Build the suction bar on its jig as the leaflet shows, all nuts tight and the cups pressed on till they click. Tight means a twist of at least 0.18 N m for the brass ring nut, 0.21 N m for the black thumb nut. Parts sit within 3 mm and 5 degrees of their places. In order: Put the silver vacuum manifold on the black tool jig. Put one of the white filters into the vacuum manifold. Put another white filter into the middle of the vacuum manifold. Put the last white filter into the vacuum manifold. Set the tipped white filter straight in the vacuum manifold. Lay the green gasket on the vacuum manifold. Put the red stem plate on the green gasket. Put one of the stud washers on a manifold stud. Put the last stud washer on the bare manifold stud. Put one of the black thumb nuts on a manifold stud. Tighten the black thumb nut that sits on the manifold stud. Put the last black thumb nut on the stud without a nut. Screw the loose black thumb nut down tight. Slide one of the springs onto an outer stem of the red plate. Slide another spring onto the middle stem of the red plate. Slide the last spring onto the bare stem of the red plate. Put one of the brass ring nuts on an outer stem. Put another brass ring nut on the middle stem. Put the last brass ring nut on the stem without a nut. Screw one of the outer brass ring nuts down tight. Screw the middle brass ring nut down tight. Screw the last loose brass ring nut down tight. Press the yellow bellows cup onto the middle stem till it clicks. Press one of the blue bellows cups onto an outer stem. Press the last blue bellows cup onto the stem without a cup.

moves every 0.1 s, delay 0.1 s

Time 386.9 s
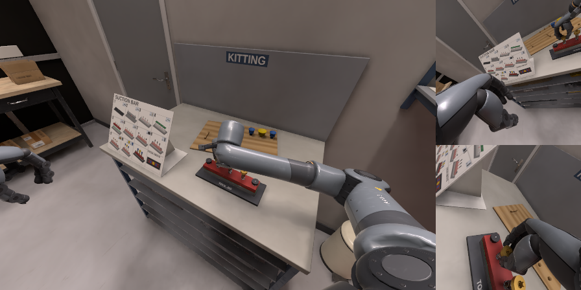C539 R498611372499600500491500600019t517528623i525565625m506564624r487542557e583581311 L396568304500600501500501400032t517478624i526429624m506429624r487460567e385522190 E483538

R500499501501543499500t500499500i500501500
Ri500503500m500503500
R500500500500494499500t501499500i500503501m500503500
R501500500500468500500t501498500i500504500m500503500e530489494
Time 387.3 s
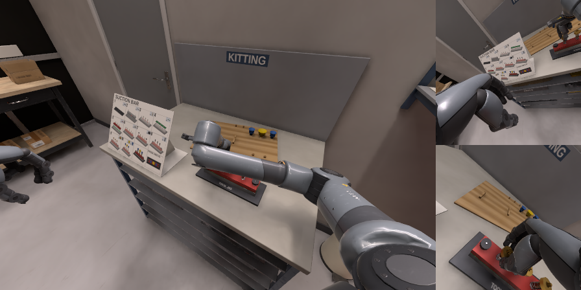C539 R498611372499600500547500588023t516526623i525566625m506565624r487541557e569585316 L396568304500600501500501400032t517478624i526429624m506429624r487460567e385522190 E483538

R501500499500452500500t501497500i500504500m500504500
R501500498500447500500
R500500498500446501500t500499500i500502500r500500503
R500500499500446501500r500499505
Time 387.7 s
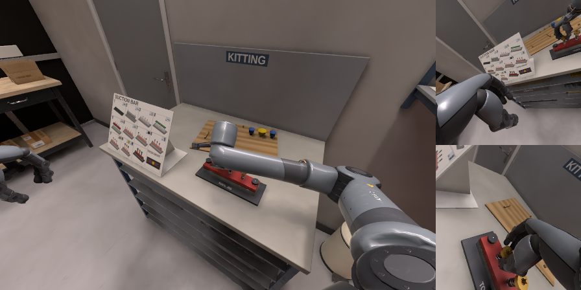C539 R497611372500600500478500598030t518523623i526571625m506570624r487541557e587578310 L395568304500600501500501400032t517478624i526429624m506429624r487460567e384522190 E483538

R501500499500447501500m500501501r500499506
R501499500499448501500r500499506e512477499
R501499500499450501500r500500505e500479507
R501499501500452501500
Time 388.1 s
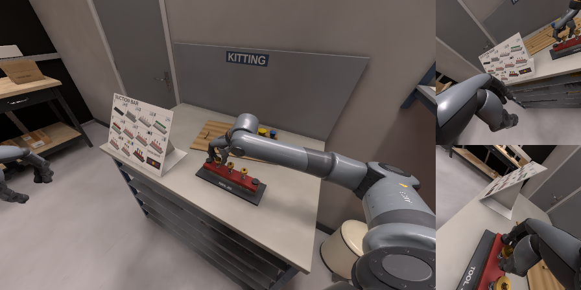C539 R498611371501600500420501561031t517523624i526571625m506571625r487540563e592571308 L396568304500600501500501400032t517478624i526429624m506429624r487460567e385522190 E483538

R501499501500451501500
R500499500499449501500
R500498500499447501500
R500498500499446501500
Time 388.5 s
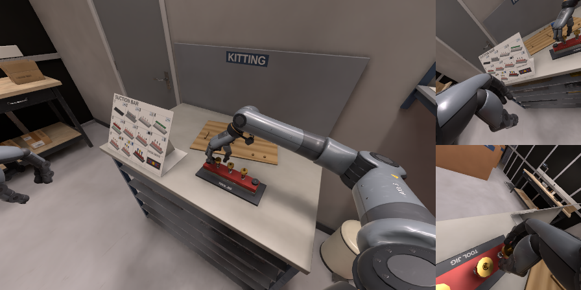C539 R499611372500600501400500492031t517523624i526571625m506571625r487540566e585569314 L396568304500600501500501400032t517478624i526429624m506429624r487460567e385522190 E483538

R499499500499445500500t499503500i500497500m500496500e450490523
R499499500499445499500t499505500i500495500m500494500
R500498500500449499500i500495500
R500498499500470499500t500504500i500495500m500500499
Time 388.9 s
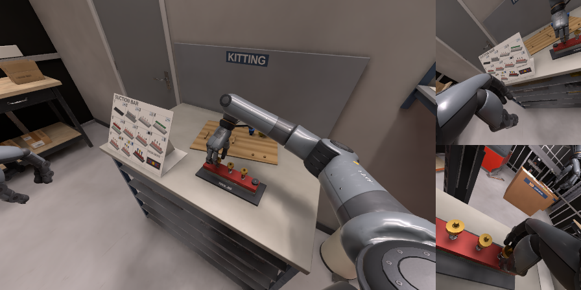C539 R499611372499600500445500416025t517526624i525568625m506568625r487540567e560565325 L396568304500600501500501400032t517478624i526429624m506429624r487460567e385522189 E483538

R500499500500495499500t501502499i500499499m500497498
R501500499500523500500t502514496i500494498m500492497r500501498e522502496
R501500499500543500500t503524491i499489496m500487495r500500497
R501500499499553500500t503529488i499486495m500486494
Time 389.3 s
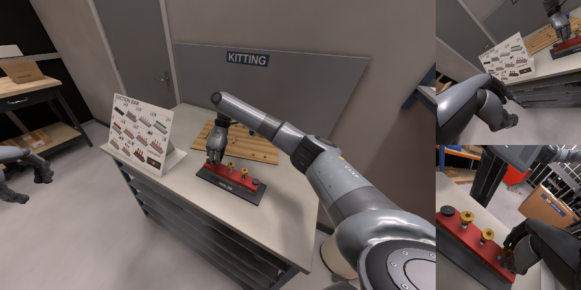C539 R499611372499600501447500415020t517528623i525565624m506566624r487540566e562565325 L396568304500600501500501400032t517478624i526429624m506429624r487460567e385522189 E483538

R500500499499555501500t503527489i499486495m500485493r500500497
R499500499500555501500i499486496m500484494r500500497e550498476
R499500500500554500500t503526490r500500497
R499500500500552500500t502524491i499487496m500485494r500500497
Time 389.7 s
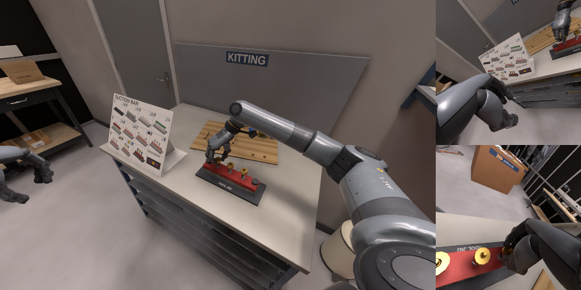C539 R498611372500600500402500479017t517531622i525564624m506566624r487540562e583567316 L396568304500600501500501400032t517478624i526429624m506429624r487460567e385522190 E483538

R499500501500549501500t502521493i499489497m500487495
R499500501500549501500t502518494i499491497m500489496r500501497e513517485
R499500501501551500500t501516495i499493498m500490497e501532489
R500500502501553500500t501514496i500494498m500491497
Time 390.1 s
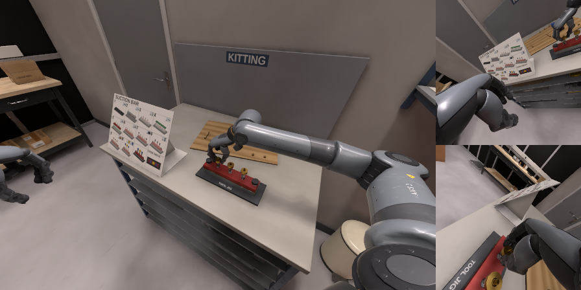C539 R498611372500600499414500552017t517530623i525564624m506565624r487541559e593568309 L396568304500600501500501400032t517478624i526429624m506429624r487460567e385522190 E483538

R500500502501553500500t501513496r500501499
R500499502500554500500t501513496i500495498m500492497
R500499502500555500500r500501499e465513517
R501499503500554499500t500506499i500497500m500496499
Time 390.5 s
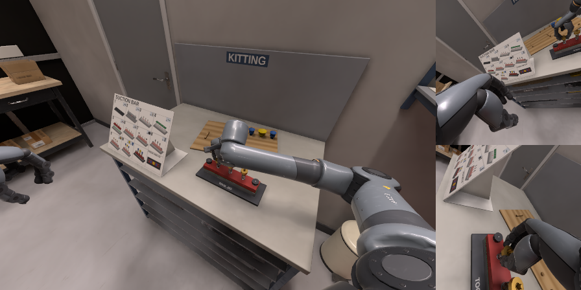C539 R498611372499600499477500597018t517530623i525564624m506565624r487542557e586579310 L396568304500600501500501400032t517478624i526429624m506429624r487460567e385522190 E483538

R501498502501554499500t500499500i500501500m500501500r500499500e453510518
R501499501501540499500i500502500m500502500r500499501
R501499501500517499500t500499500i500503500m500503500
Rt500499500i500503500m500503500
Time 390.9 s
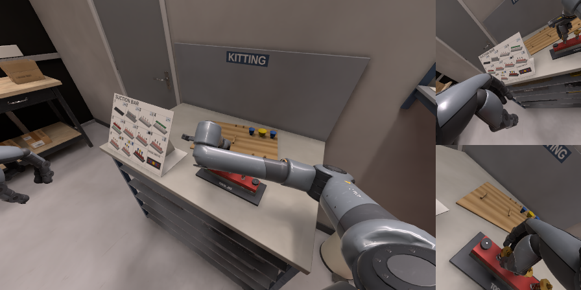C539 R498611372499600501549500587022t516527623i525565624m506566624r487541557e569583317 L396568304500600501500501400032t517478624i526429624m506429624r487460567e385522189 E483538

R501500500t501498499i500504500m500504500
Ri500502500
Rt500499499
R499500500
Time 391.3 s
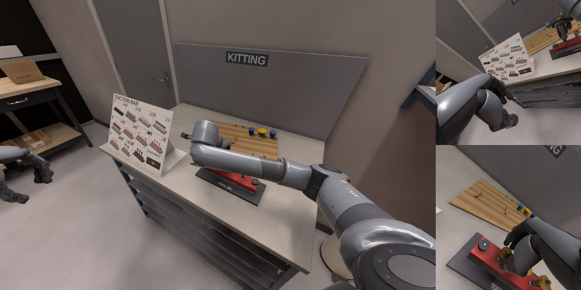C539 R498611372499600500551500586028t517524623i526569624m506570624r487541557e568583317 L395568304500600501500501400032t517478624i526429624m506429624r487460567e384522190 E483538

R499500499500499500500 L500500499
R499501499500497500500t500499501i500501500r500499504
R500501499500483500500i500502500r500499505
R500501500500462500500i500502501r500499506
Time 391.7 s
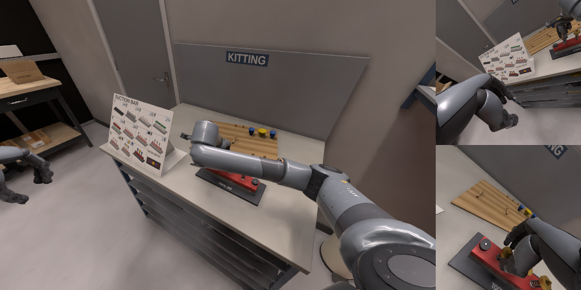C539 R497611372499600500549500587029t517524623i526569624m506571624r487541558e568583317 L395568304500600501500501400032t517478624i526429624m506429624r487460567e385521189 E483538

R501501499500449501500r500500505e547484485
R502500498500445501500r500500504 L501499501
R502500498500445501500
R500500499500445501500 L500500500
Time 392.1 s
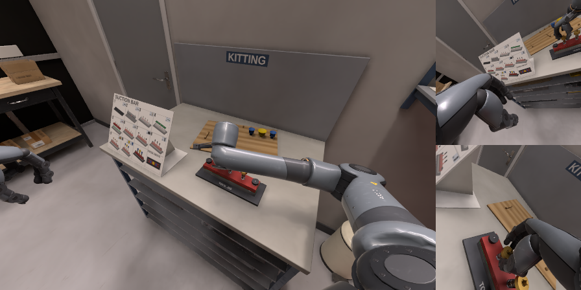C539 R497611372500600500484500599031t517523623i526571625m506571624r487540565e585577312 L395568304500600501500501400032t517478624i526429624m506429624r487460567e384522190 E483538

R500500499500447501500
R501499500500450501500e509475501
R502499500499451501500 L500500500
R502498501499452501500
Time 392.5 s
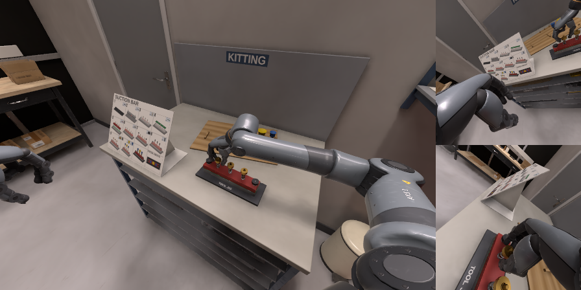C539 R498612371501600500419500558031t517523623i526571625m506571624r487540566e593568309 L396568304500600501500501400032t517478624i526429624m506429624r487460567e385522190 E483538

R500498500499452501500
R499498500500449501500
R499499500500446501500
R500499500499445501500
